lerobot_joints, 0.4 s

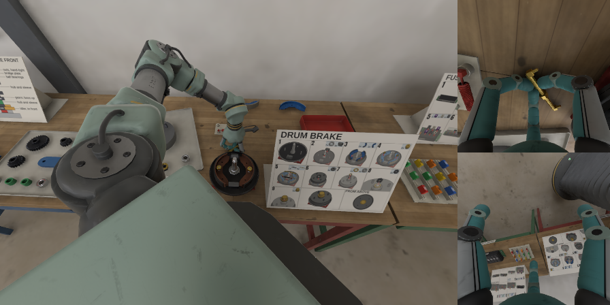R joints -10 123 25 108 -91 110 83, 363 -405 458, 0 0 -100, 0 100 0, 142, tips 0 -82 147, 71 41 147, -71 41 147. L joints 81 59 -124 92 -113 57 -72, 430 419 3, -1 0 -100, -6 -100 0, 6, tips 0 15 132, 7 -5 132, -8 -5 131. Torso joints 490. Base. Head 48 54. Camera 74 55 676, 39 44 -81, 74 -67 0
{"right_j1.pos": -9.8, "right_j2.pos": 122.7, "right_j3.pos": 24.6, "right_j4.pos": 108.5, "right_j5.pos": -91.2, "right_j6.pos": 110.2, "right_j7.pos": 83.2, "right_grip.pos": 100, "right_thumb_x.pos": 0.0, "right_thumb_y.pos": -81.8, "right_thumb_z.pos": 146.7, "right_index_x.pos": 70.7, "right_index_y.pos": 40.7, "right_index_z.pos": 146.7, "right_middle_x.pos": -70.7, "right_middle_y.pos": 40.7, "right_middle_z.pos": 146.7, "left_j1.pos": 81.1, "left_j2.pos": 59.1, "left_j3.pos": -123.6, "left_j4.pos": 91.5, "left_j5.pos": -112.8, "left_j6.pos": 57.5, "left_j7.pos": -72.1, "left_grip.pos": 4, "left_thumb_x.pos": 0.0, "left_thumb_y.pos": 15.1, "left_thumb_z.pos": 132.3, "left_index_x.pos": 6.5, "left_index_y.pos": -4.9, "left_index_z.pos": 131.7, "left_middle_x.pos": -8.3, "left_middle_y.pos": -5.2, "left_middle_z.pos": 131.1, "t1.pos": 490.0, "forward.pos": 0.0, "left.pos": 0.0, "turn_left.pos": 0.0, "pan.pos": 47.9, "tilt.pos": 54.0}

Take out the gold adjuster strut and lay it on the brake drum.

{"right_j1.pos": -9.8, "right_j2.pos": 122.7, "right_j3.pos": 24.6, "right_j4.pos": 108.5, "right_j5.pos": -91.2, "right_j6.pos": 110.2, "right_j7.pos": 83.2, "right_grip.pos": 100, "right_thumb_x.pos": 0.0, "right_thumb_y.pos": -81.8, "right_thumb_z.pos": 146.7, "right_index_x.pos": 70.7, "right_index_y.pos": 40.7, "right_index_z.pos": 146.8, "right_middle_x.pos": -70.7, "right_middle_y.pos": 40.7, "right_middle_z.pos": 146.8, "left_j1.pos": 81.8, "left_j2.pos": 59.5, "left_j3.pos": -123.7, "left_j4.pos": 91.9, "left_j5.pos": -112.7, "left_j6.pos": 58.2, "left_j7.pos": -72.6, "left_grip.pos": 0, "left_thumb_x.pos": 0.0, "left_thumb_y.pos": 11.6, "left_thumb_z.pos": 130.0, "left_index_x.pos": 5.2, "left_index_y.pos": -1.5, "left_index_z.pos": 130.0, "left_middle_x.pos": -7.3, "left_middle_y.pos": -3.4, "left_middle_z.pos": 130.1, "t1.pos": 490.1, "forward.pos": 0.0, "left.pos": 0.1, "turn_left.pos": 0.0, "pan.pos": 47.9, "tilt.pos": 54.0}
